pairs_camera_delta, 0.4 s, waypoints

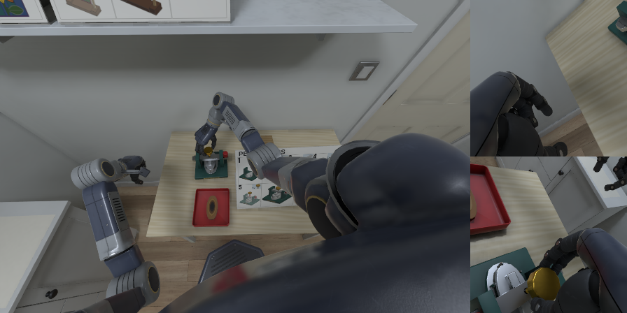R -126 -30 785, -1 55 84, -77 53 -35, 33, tips 15 23 124, 24 71 125, 6 71 125, -11 43 56, -22 41 51. L -368 76 660, -9 59 80, 6 81 -59, 23, tips 15 -21 124, 15 -73 125, 6 -44 74, -10 -40 66, -21 -39 60. Base. Head -27 57. Camera 788, 0 -55 -84

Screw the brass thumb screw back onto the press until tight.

R: position x=+0 y=+5 z=+8 grip=-15 thumb thumb_x=+3 thumb_y=+31 thumb_z=-11 index index_x=-2 index_y=-16 index_z=-4 middle middle_x=-1 middle_y=-15 middle_z=-6 ring ring_x=+0 ring_y=+0 ring_z=+0 little little_x=+1 little_y=-1 little_z=+1 | L: position x=+0 y=+0 z=+0 grip=-1 thumb thumb_x=+0 thumb_y=+0 thumb_z=+0 index index_x=+0 index_y=+1 index_z=+0 middle middle_x=+0 middle_y=+0 middle_z=+0 ring ring_x=+0 ring_y=+0 ring_z=+0 little little_x=+0 little_y=+0 little_z=+0 | base forward=+0 left=+0 turn_left=+0.0
